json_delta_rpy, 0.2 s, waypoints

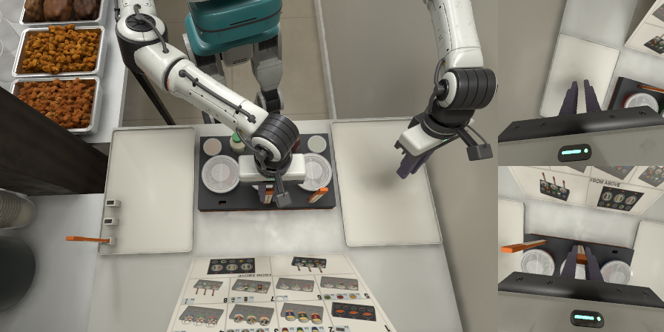R 647 -92 137, 17 -5 -98, -27 -96 0, 17. L 694 240 167, 26 4 -97, 15 -99 0, 16. Camera 762 -165 807, -29 7 -96, 30 95 -2

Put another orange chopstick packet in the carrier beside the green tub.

{"right": {"position": {"x": 0.0, "y": 0.0, "z": -0.9}, "grip": 0.25}, "left": {"position": {"x": -0.1, "y": 0.2, "z": 0.0}}}
